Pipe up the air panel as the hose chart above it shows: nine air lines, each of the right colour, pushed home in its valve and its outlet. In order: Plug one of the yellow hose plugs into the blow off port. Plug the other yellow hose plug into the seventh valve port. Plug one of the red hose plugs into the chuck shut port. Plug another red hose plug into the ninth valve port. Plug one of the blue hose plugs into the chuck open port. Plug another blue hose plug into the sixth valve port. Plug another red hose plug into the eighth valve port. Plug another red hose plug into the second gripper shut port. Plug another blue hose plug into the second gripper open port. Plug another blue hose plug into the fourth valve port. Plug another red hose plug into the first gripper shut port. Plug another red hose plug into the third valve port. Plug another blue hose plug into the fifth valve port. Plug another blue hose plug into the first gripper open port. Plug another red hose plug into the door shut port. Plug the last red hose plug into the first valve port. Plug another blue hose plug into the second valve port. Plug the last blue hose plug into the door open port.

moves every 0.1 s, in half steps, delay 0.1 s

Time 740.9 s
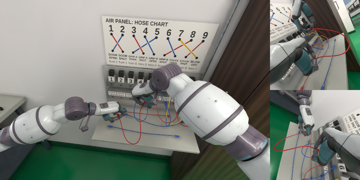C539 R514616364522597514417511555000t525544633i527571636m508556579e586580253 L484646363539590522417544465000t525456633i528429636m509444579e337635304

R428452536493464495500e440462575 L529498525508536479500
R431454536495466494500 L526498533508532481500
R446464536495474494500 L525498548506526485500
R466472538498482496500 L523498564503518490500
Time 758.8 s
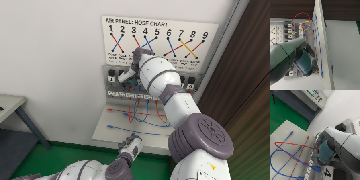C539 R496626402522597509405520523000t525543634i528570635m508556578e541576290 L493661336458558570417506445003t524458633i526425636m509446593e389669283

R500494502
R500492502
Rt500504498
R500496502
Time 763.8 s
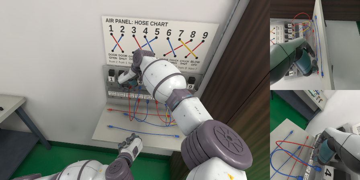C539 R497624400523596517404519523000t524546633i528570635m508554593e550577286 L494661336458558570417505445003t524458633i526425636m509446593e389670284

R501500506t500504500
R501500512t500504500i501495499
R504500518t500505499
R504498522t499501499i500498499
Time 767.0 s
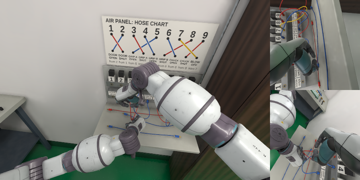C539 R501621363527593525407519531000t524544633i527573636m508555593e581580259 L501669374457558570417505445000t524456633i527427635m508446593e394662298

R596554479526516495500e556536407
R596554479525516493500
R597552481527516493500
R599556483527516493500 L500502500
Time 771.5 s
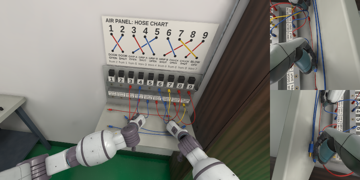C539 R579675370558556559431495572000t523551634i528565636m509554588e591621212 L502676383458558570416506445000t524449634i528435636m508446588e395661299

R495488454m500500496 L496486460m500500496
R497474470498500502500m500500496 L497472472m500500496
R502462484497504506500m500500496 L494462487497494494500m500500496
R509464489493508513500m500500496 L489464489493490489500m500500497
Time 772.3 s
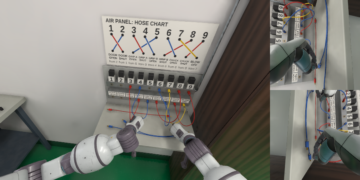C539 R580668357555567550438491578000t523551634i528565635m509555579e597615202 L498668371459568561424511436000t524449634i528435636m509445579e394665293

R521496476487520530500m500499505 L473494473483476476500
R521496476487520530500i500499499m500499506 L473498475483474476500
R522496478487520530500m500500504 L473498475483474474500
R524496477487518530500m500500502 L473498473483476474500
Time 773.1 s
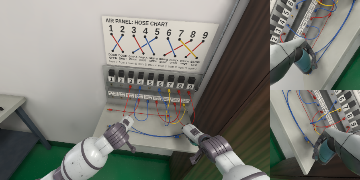C539 R588667346531592525467486593000t524550633i528566636m509554585e601607198 L487668358475592528455515412000t524449634i528435636m509445579e397673276

R520498480489516525500 L475498477486480479500e479500496
R516500482490514519500 L480500484488484483500e482500498
L489500491
L498500496496496496500
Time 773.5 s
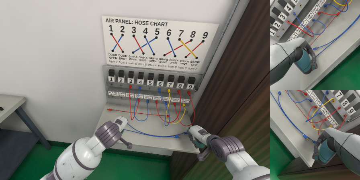C539 R592668341516598514480489597000t523550633i528566635m509555585e602605196 L482668353487598516471512405000t524449634i528435636m509445579e394674273

R500500500498500500500 L500500500t501494497i501505497
Lt501497498i501502498m500499499
Lt500499499i500500499m500500503
Lm500501506
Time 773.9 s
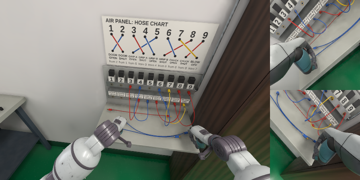C539 R592667341515598513481490598000t523550633i528566635m509555585e602605197 L482668353488598514473510404000t524449634i528434636m509444578e394674272

Lt500499498m500502507
R500500502i501499499 L500500502m500501505
R501502510t501496500i500504500m500500502 L501502510t500503499i500497499
R502504522t500488501i498512500m500500505 L503504524t500512501i499489500m500500503
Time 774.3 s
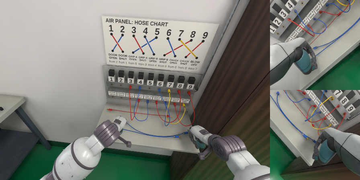C539 R592667341515598513481490598000t523550633i528566635m509555585e602605197 L482668353488598514472510404000t523450633i527433636m509446585e394674272

R504506538t500484500i498516500m500500507 L505506544t501516501i499485500
R506508552 L506508558m500500503
R505510560t500494500i499506500m500500503 L509510565t500507500i499494500m500500506
R506510556 L507510562t500502500
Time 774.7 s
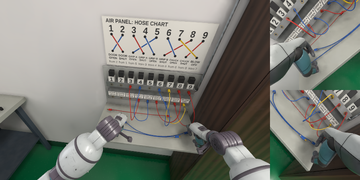C539 R593668348515598513481490598012t524536633i527581635m509554592e600606203 L483669361488598514472510404011t524464634i527420636m509446588e396673276

R507506542 L505504548
R503502526 L503502530t500499500
R501500510t500501500i500499500
Li500501500
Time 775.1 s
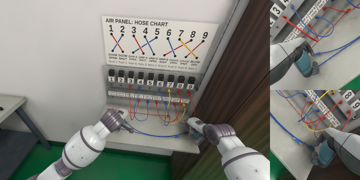C539 R594670357515598512481490598014t524534634i526582635m509554593e598608212 L484670371488598513472509404013t524466634i526418636m509446593e398671281

hold
R500500500
Le489496509
L500500502e469486532
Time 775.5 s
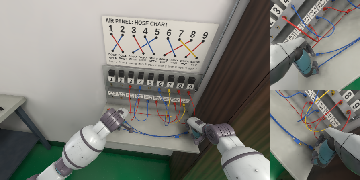C539 R594670357515598513481490598013t524535634i526581635m509554593e597608213 L484670371488598514472510404012t524465634i526419636m509446593e398671281

Le453474549
Le448468556
Le448464558
Le450460558
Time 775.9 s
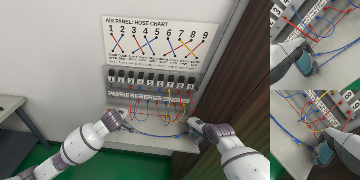C539 R594670357515598513481490598013t524535634i526581635m509554593e597608213 L484670371488598514472511404012t524465634i526419636m509446593e390666290

Le454458557
Le458454557
L500500500e460454555
Le469460544
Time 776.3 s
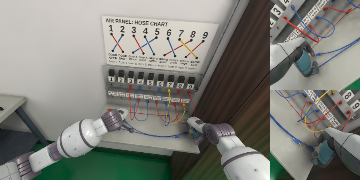C539 R594670357515598513481490598013t524535634i526581635m509554593e597608213 L484670371487598514473511404012t524465634i526419636m509446593e381658301

hold
hold
hold
R500500500 L500500500
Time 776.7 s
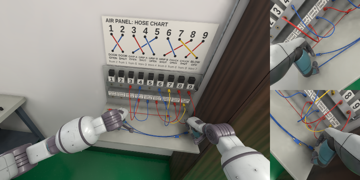C539 R594670357515598513481490598013t524535634i526581635m509554593e597608213 L484670371488598514472510404012t524465634i526419636m509446593e377653307

hold
R498502502t500501500i500498500 L500502502500502500500t500498500i500503500
R494504503500502500500t500504500i500495500 L507504505500508500500t500496500i500505500
R490506503 L511506511500518502500
R483510508498504500500 L520510518498528502500t500497500i500502500
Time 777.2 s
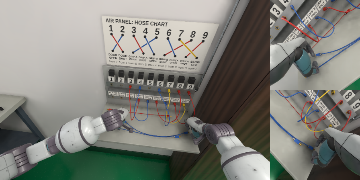C539 R593670358515598513482490598011t524536634i526580635m509554593e597608213 L485671372488598514470510405010t524464634i526421636m509446593e377653307

R479512510496506498500t500499499 L525512523496534500500t500500499i500502499m500500499
R477516511t501501499i501497499m500500498 L525516525496536500500t500503500i500500499m500499500
R481516508498504498500t500499500i500499500m500500501 L521518522498532500500t500500499
R488520503t500499500m500500501e495504511 L513522513498522500500t500498499i500502499m500500499
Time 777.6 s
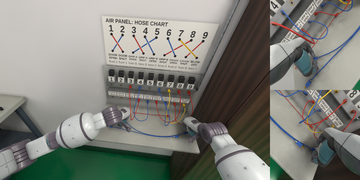C539 R590673359516598511485492598007t524538633i526576635m509554592e596610216 L489673376489598515450508414007t524462633i526424635m509446593e375649311

R492522503t500501500i500502500 L509520505500512498500t500499500i500500501m500501500
R498518500t500502500i500501500 L504518502500506498500t500499500i500500501m500501500
R498516500 L500514500t500499501m500500501
L500506502
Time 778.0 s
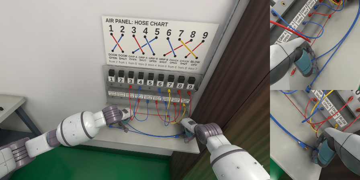C539 R588677360516598510486493599006t524539633i527577635m509554593e594611217 L491678378491598515441507420006t524461633i526424635m509446593e374648311

Le496496504
hold
Li500499500
Rt500502500i500498500 L500502500t500498500i500503500
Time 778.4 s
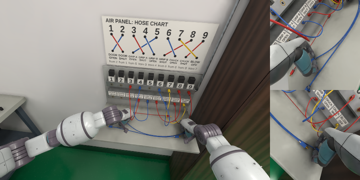C539 R588677360516598510486492599005t524540633i527577635m509554593e594612217 L491678378491598515441507420005t524460633i527424636m509446593e373648312

Rt500504500i500495500 Lt500495500i500505500
R502502500
Rt500504500i500495500 Lt500496500i501505500
Rt500501499i500499499m500500499 Lt500499499i500502499m500500499
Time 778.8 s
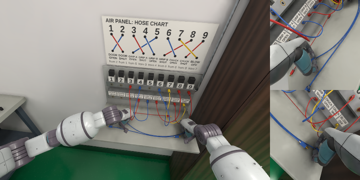C539 R588677360516598510486492599001t524543633i527573635m509554593e594612217 L491678378491598515441507420000t524457634i527427636m509446593e373648312

R500504500t501503499i501497499m500500497 Lt501498498i501503498m500500497
Ri501496498m500500496 Lt501496498i501504498m500501496
Rm500500496 Lm500500496
Rm500500496 Lm500500497
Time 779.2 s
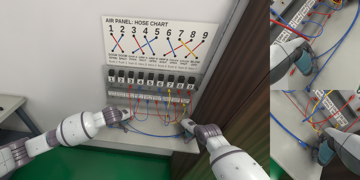C539 R588677360516598510486492599000t524543633i527573635m509554590e594612217 L491678378491598515441507420000t524457633i527428635m509446590e373648312

R500502500
R500498500 L500498500m500500498
R500492500 L498492500
R500484500 L494484503
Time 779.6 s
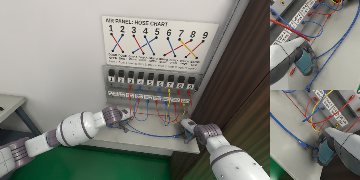C539 R588677360516598510486492599000t524543633i527572635m509554587e594612217 L491678378491598515441507420000t524456633i527428635m509446587e373648312

R500476502t500504499m500500499 L488476503i500504498m500500499
R500474500i500497499m500500497 L486474504m500499497
R500484500m500500496 L490484501m500500496
Rm500500496 L496494500m500500496
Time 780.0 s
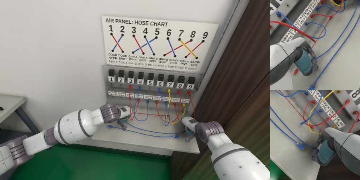C539 R588673360516598510486492599000t524544633i527572635m509554585e595610217 L489673378491598516441507420000t525456633i527428635m509445585e371646313

Rm500500497 Lm500500497
Ri501496498m500501497 Lm500499497
hold
hold
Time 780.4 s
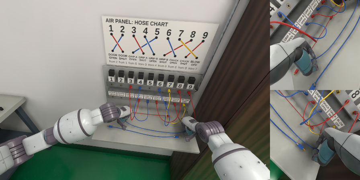C539 R588673360516598510486492599000t524544633i527572635m509555581e595610217 L489673378491598515441507420000t525456633i527428635m509445581e371646313

R500500498
hold
hold
R491494495 L491492495
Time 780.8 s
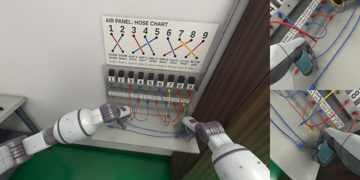C539 R588672360516598510486492599000t524544633i527572635m509555580e595610216 L489673378491598515441507420000t525456633i527428635m509445580e371646313

R479484488 L479484490
R463470476 L461472478
R449464461 L449468461
R444466446500498502500t500504498i500495498m500500499e517490456 L446466444500502500500
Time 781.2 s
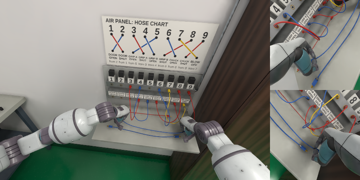C539 R583668357516598510486492599000t524544633i527572635m509555580e596610214 L484669375491598516441507420000t525456633i527428635m509445580e367645312

R449470435500496502500t501505498i501494498e520486447 L448470433500504500500t500496498i501505498m500500499
R459468440500490500500t501506497i501494497 L461468440498512502500t500495498i501506497
R468464451498480500500t501507497i502493497 L475464452498520502500t500494497i501507496
R481458472498470502500t501508496i502492496 L487456473498528500500t500493497i501508496
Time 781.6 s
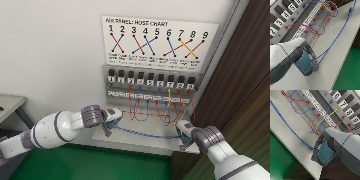C539 R573662344516598512481491598000t524544633i527571636m509555579e600607204 L474662363492598517436508424000t524456633i527428636m509445579e355643309

R489454487498464502500t501509496 L494454487498534500500t501492496e462452522
R490450497498462502500i501492495 L499452494500538498500i502509495
R486452504500460504500t501509496i501491495 L502454498500538496500t501491496
R481460514503460506500 L502466504501534490500
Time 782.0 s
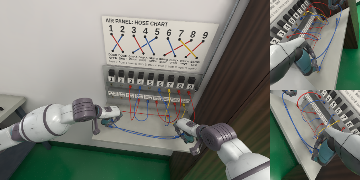C539 R569652342513598515457492590000t525544633i528571636m509555579e603601201 L473653360497598519420509441000t524456633i527428636m509445579e346634312

R475464527505460508500 L501476510502530482500
R466470538505462510500 L500488514501528476500
R460474543505462511500 L500490518503528474500
R461476547505462511500 L500492522505526471500
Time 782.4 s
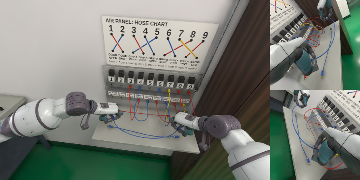C539 R563645347503598520435486575000t525544633i528571636m509555579e602600207 L474648362512597520411520460000t524455633i527428636m509445579e338628312

R463478546505462511500 L502494520505524469500
R463478544505462511500 L502494520503524470500
R460478543507462509500e470508574 L502494522503526472500
R461476545507464509500 L500496522505526471500
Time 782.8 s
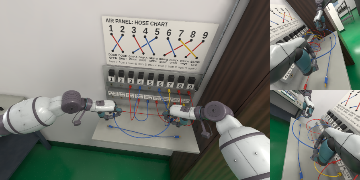C539 R554640356489597524418477553000t524544633i528571636m509555579e597603221 L476646365534592518411538476000t524455633i527428636m509445579e330623309

R461478547505464510500 L501496524505524471500
R465482546505466510500 L501496532503522474500
R469482546505470508500 L505496542503518475500
R481490544503480506500 L509498559502512482500
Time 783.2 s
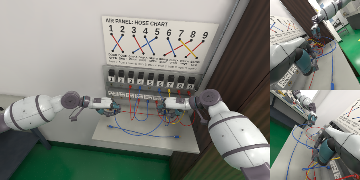C539 R546636366476594524410470530000t524544633i528571636m509555579e589604237 L477645370553584514416554493000t524455633i527428636m509445579e327620309

R491494543500488504500 L510500575501508490500
R500496540 L514500589
R504498538t501506497i501493496m500501499 L518504591e566518535
R503502528500500498500t500504499i500495498 L529510577500500500500e566512537
